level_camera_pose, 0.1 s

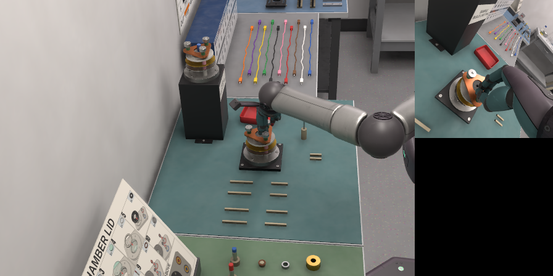R 84 1056 1424, -1 100 1, -2 -1 100, 0, tips 27 50 118, 24 53 124, 7 58 125, -10 43 56, -22 42 51. Base. Camera 1180, -5 60 80, 100 8 0
R521764606499600501498499600000t500500500i500500500m500500500r500500500l500500500 B500500500

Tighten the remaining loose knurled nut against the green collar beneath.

R521764605499600501498499600000t492501499i498496498m499493496r500499502l501499500
